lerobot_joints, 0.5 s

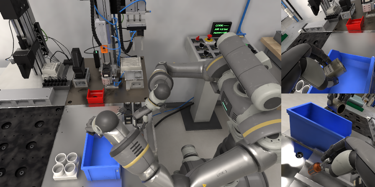R joints 76 38 -64 129 -136 87 -94, 526 -19 100, -1 34 -94, 100 0 -1, 0, tips 13 33 104, 21 48 105, 5 42 104, -9 36 47, -18 35 43. L joints 83 20 -42 80 67 -85 10, 687 33 176, -13 -16 -98, -78 62 0, 28, tips 12 -18 104, 18 -59 105, 4 -59 105, -11 -59 102, -23 -54 92. Torso joints 230. Camera 562 535 836, -5 -73 -68, -100 6 0
{"right_j1.pos": 76.4, "right_j2.pos": 37.9, "right_j3.pos": -63.8, "right_j4.pos": 129.4, "right_j5.pos": -136.0, "right_j6.pos": 86.7, "right_j7.pos": -93.8, "right_grip.pos": 0, "right_thumb_x.pos": 12.8, "right_thumb_y.pos": 33.4, "right_thumb_z.pos": 103.6, "right_index_x.pos": 21.2, "right_index_y.pos": 47.6, "right_index_z.pos": 105.2, "right_middle_x.pos": 5.3, "right_middle_y.pos": 42.0, "right_middle_z.pos": 104.1, "right_ring_x.pos": -8.8, "right_ring_y.pos": 35.8, "right_ring_z.pos": 47.0, "right_little_x.pos": -18.4, "right_little_y.pos": 34.9, "right_little_z.pos": 42.7, "left_j1.pos": 83.5, "left_j2.pos": 20.1, "left_j3.pos": -42.4, "left_j4.pos": 79.7, "left_j5.pos": 66.6, "left_j6.pos": -85.2, "left_j7.pos": 9.7, "left_grip.pos": 35, "left_thumb_x.pos": 12.5, "left_thumb_y.pos": -17.9, "left_thumb_z.pos": 104.4, "left_index_x.pos": 17.9, "left_index_y.pos": -58.6, "left_index_z.pos": 105.3, "left_middle_x.pos": 3.7, "left_middle_y.pos": -58.7, "left_middle_z.pos": 105.2, "left_ring_x.pos": -10.6, "left_ring_y.pos": -58.7, "left_ring_z.pos": 102.0, "left_little_x.pos": -22.9, "left_little_y.pos": -54.2, "left_little_z.pos": 91.6, "t1.pos": 229.9}

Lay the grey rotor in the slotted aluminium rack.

{"right_j1.pos": 69.7, "right_j2.pos": 43.5, "right_j3.pos": -64.4, "right_j4.pos": 129.7, "right_j5.pos": -140.3, "right_j6.pos": 76.6, "right_j7.pos": -94.4, "right_grip.pos": 0, "right_thumb_x.pos": 15.4, "right_thumb_y.pos": 42.2, "right_thumb_z.pos": 100.7, "right_index_x.pos": 18.1, "right_index_y.pos": 36.3, "right_index_z.pos": 100.4, "right_middle_x.pos": 5.6, "right_middle_y.pos": 42.3, "right_middle_z.pos": 104.7, "right_ring_x.pos": -9.0, "right_ring_y.pos": 36.0, "right_ring_z.pos": 46.9, "right_little_x.pos": -18.0, "right_little_y.pos": 34.9, "right_little_z.pos": 42.7, "left_j1.pos": 83.5, "left_j2.pos": 20.1, "left_j3.pos": -42.4, "left_j4.pos": 79.6, "left_j5.pos": 66.6, "left_j6.pos": -85.2, "left_j7.pos": 9.6, "left_grip.pos": 16, "left_thumb_x.pos": 14.3, "left_thumb_y.pos": -44.8, "left_thumb_z.pos": 95.4, "left_index_x.pos": 16.9, "left_index_y.pos": -44.1, "left_index_z.pos": 101.2, "left_middle_x.pos": 3.4, "left_middle_y.pos": -51.2, "left_middle_z.pos": 103.2, "left_ring_x.pos": -10.5, "left_ring_y.pos": -55.5, "left_ring_z.pos": 101.5, "left_little_x.pos": -23.0, "left_little_y.pos": -54.5, "left_little_z.pos": 91.6, "t1.pos": 229.9}
